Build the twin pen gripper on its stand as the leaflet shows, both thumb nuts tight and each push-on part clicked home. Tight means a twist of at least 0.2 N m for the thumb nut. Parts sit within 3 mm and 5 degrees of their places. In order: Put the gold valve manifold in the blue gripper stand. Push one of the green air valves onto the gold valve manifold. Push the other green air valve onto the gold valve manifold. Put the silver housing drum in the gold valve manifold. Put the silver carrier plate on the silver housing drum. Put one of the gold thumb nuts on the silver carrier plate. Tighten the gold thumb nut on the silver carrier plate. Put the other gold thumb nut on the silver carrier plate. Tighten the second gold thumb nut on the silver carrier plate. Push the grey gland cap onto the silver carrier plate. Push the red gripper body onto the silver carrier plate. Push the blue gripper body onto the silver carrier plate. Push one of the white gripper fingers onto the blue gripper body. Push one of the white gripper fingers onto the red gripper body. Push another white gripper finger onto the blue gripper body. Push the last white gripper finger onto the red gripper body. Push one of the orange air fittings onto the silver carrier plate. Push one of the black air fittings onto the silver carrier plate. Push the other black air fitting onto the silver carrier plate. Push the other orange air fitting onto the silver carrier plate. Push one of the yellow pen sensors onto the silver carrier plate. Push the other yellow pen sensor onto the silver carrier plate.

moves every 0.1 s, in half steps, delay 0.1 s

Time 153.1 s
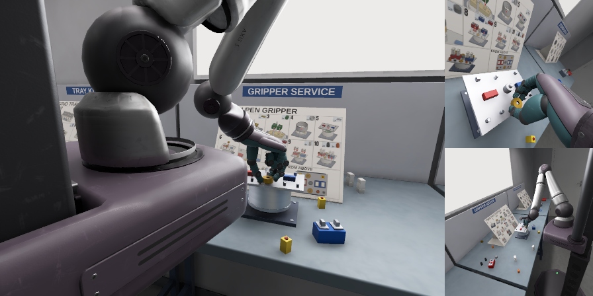C513 R531552386514599506594484529018t520529624i524561625m507564624r490543556l478542551e537432342

R499502498496634502500t497520493m499494497
R499502498496636502500
R499502498498628501500t497515495i499495498m500496498e524552540
R497502499498592501500t499505499i500498500m500499500
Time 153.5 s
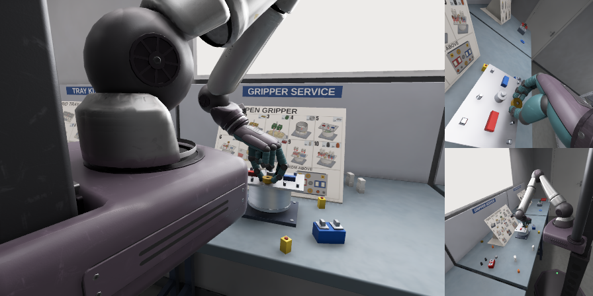C513 R531552386514599492582484446018t519529624i524561625m506563624r490543556l478542551e538441356

R497502497499550503500t501499500i500501500m501501500
Rt501497500i500503500m500503500
Rt501496500i500505500m500505500
Rt498497500i500508500r500498504l500498504
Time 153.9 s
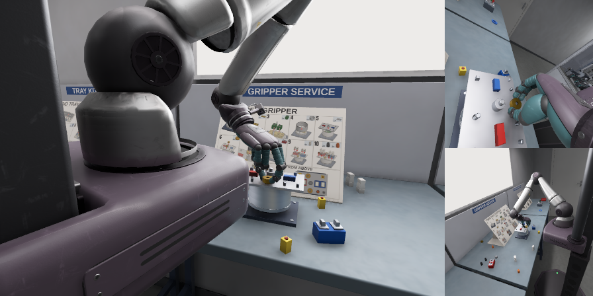C513 R531552385510599488562484423024t520526624i524563625m507566624r490543556l478542551e541445358

Rt495496500r500499503l500499503
Rt494496500m500502500r500498507l501498506
R498502501500492500500t493496500r500499504
R497502499500454500500t493496500l500500503
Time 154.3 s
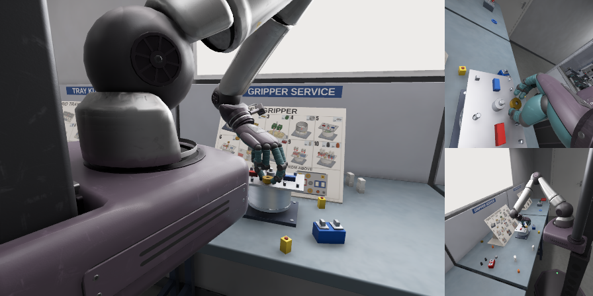C513 R531552385510599488561484423031t517524624i524570625m506570625r490541561l478540556e541445358

R495500498500412500500m500500501r500500502l500500502
R495498498501380502500r500500502l500500502
R495498498499368503500t497498501r500500502e485452450
R497496497500364500500t499499501r500500502
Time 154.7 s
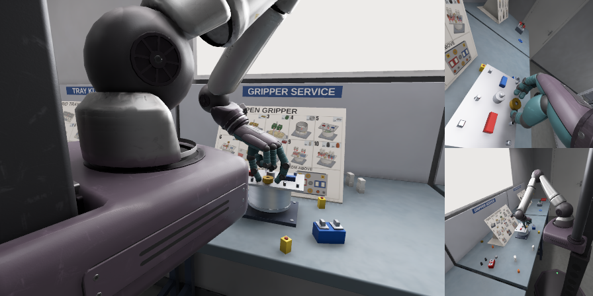C513 R531552385515599494591484461034t512521624i524570625m507570626r490540564l478539559e538441356

R497496497500364500500t502502501r500500502e494450409
R496496495500368500500t504502500
R494496496501374502500t503502500e496456369
R494496496501380502500
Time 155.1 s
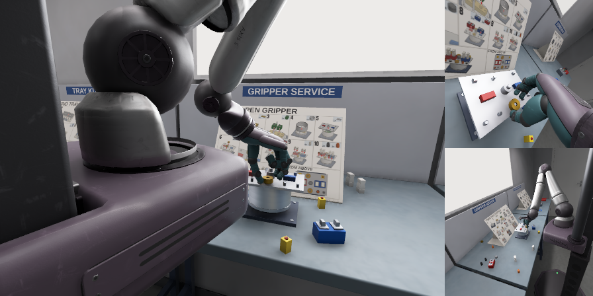C513 R532551386516599504595484527033t513522625i524570625m506570626r490540566l478539559e536432342

R494494496501384502500e498480342
R497494497500384500500
R497496497502380499500i500501501
R499498494500378500500
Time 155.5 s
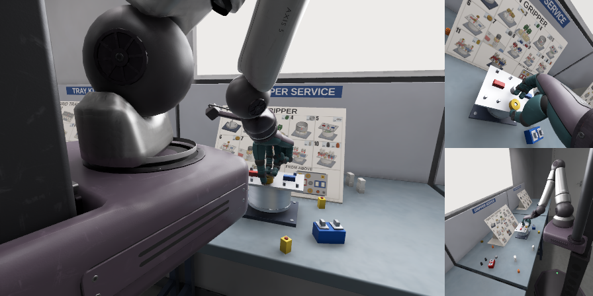C513 R531551386508599513557485581032t515523625i524570625m506570626r490540566l478539559e535427318

R503500492500376500500
R509502492500376500500e572682317
R513502494502376499500m500501500
R512502497502374499500
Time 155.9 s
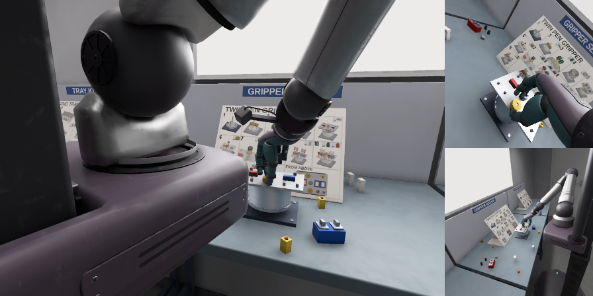C513 R530551386498599514489486598032t515523625i524570626m506570626r490540566l478539559e543444287

R507502501503370501500
R504502505501366502500
R502502506501364502500
R500502504501364502500
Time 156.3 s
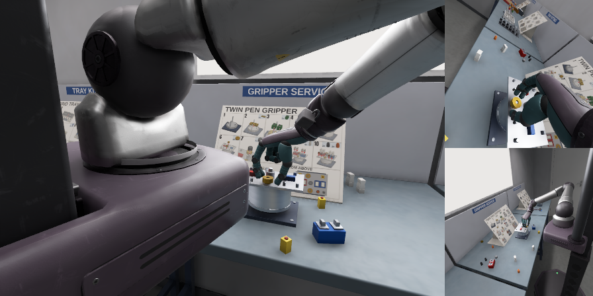C513 R531551385489599510425485564032t515523625i524570626m506571626r490540566l478539559e556472283

R498504505500364500500
R498502505498364501500t500505500i500496500m500496500e535530663
R496502506498364501500t500506500i500494500m500494500
R496504506498368501500t500505500
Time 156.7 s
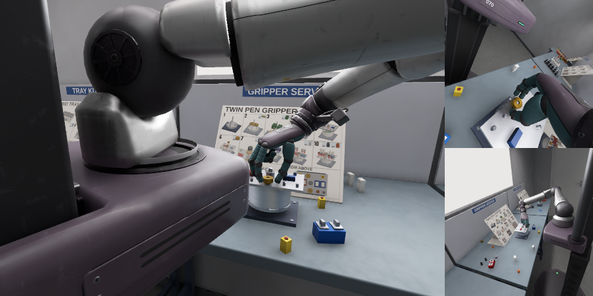C513 R532552385485599498403485482028t515526625i524568626m506569626r490540566l478539559e565480308

R495502504498400501500t500505500i500494500m500494500
R497502503498442501500t498499500i500494500m500500499
Ri500496500
Rt497507498i499497499m500495498r500500499
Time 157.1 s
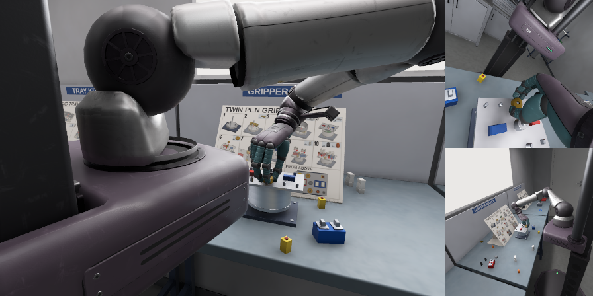C513 R532552385488599490425484435020t518529625i524562626m506566626r490540566l478539559e566481328

Rt498515495i499495497m500490497r500500497l501500498
R496502502500502500500t500522492i498491496m499488496
R496502500500534500500r500500497l501500497e505512465
R497500497502578499500t499520493r500500497
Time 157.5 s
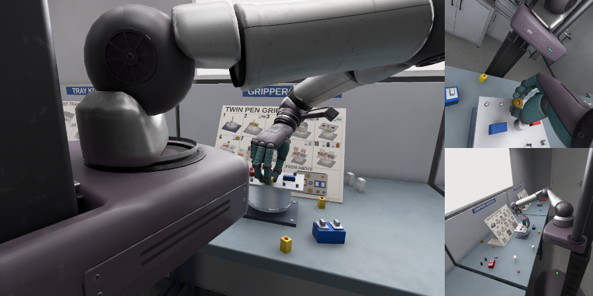C513 R532553385489599489426484435017t518531624i524561625m506565625r490540563l479539557e565481329

R497500497503614501500t499519494m500488496r500500497l500500498
R497500497503630501500r500500497l500500498
R497500497501634502500e477490345
R497500499501636502500r500501497l500501498
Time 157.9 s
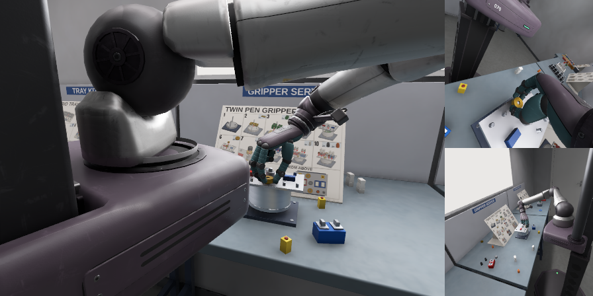C513 R531553385485599498401485492017t519531624i523561625m506565625r490540560l479540555e565480311

R497500499503636501500
R497500499503636501500
R497502499503634501500t498519493r499501498l500501498
R498502501502630499500
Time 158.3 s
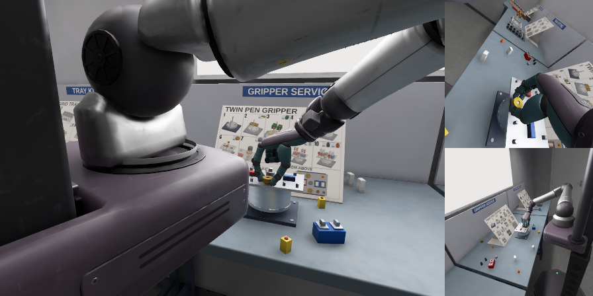C513 R531553385488599509425485565017t519531624i524562625m506565626r490541558l479541553e558474286

R498502501502626499500
R496502502502622499500r500502499
R497502503503618501500
R499500503502616499500
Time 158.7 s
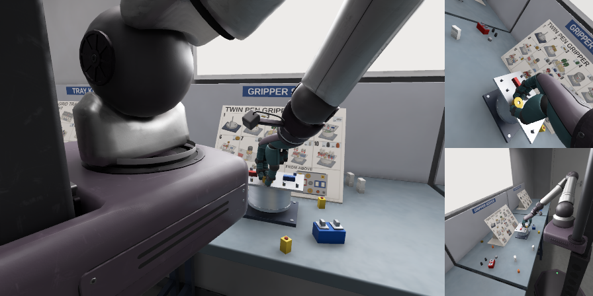C513 R530553385497599515489485598017t517531624i523561625m506565626r490543556l478541551e545450284

R503500503501614497500
R507502501498612496500t503521493i499494498e459436694
R506502499498610496500
R506502498497610497500
